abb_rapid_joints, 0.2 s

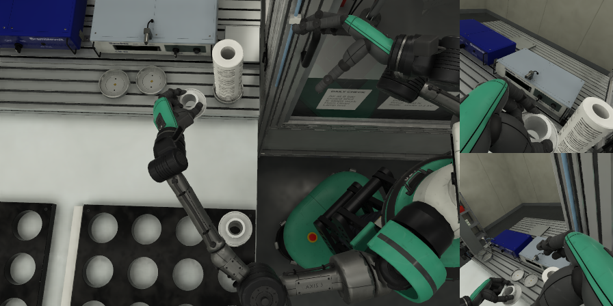R joints 98 -19 -24 92 13 -113 90, 446 121 1453, 41 73 -55, 90 -42 11, 96, tips 15 -12 123, 21 106 124, 4 106 125, -13 107 122, -28 104 102. L joints 98 62 -73 74 116 -56 31, 627 285 1211, 8 -78 -62, -99 -10 0, 23, tips 15 -20 124, 14 -70 125, 6 -45 63, -10 -43 56, -22 -42 51. Torso joints 277. Camera 300 455 2061, 18 -17 -97, -68 -73 0
T_ROB_R: MoveAbsJ [97.8,-18.7,-23.6,91.6,12.7,-112.9,90.1], vmax, fine, tool0;
T_ROB_R: g_MoveTo 96.0;
T_ROB_R: Set_thumb [14.9,-11.9,123.1];
T_ROB_R: Set_index [21.1,105.6,124.2];
T_ROB_R: Set_middle [3.9,106.2,125.3];
T_ROB_R: Set_ring [-12.6,106.7,121.6];
T_ROB_R: Set_little [-28.1,104.4,102.2];
T_ROB_L: MoveAbsJ [98.3,62.2,-73.0,74.1,115.9,-56.5,31.2], vmax, fine, tool0;
T_ROB_L: g_MoveTo 22.7;
T_ROB_L: Set_thumb [15.2,-19.6,124.2];
T_ROB_L: Set_index [14.4,-69.6,125.1];
T_ROB_L: Set_middle [6.4,-44.9,62.9];
T_ROB_L: Set_ring [-10.3,-43.1,56.0];
T_ROB_L: Set_little [-22.0,-42.0,50.9];
Set_torso [277.3];

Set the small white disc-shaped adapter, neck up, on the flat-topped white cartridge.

T_ROB_R: MoveAbsJ [97.5,-18.7,-23.7,91.8,12.7,-112.9,90.1], vmax, fine, tool0;
T_ROB_L: MoveAbsJ [101.3,58.8,-74.7,77.6,109.1,-53.3,42.4], vmax, fine, tool0;
T_ROB_L: g_MoveTo 7.3;
T_ROB_L: Set_thumb [16.9,-44.8,118.0];
T_ROB_L: Set_index [18.3,-44.7,117.1];
T_ROB_L: Set_middle [6.4,-44.9,62.8];
T_ROB_L: Set_ring [-10.4,-43.4,55.9];
T_ROB_L: Set_little [-21.6,-41.9,50.9];
Set_torso [278.3];
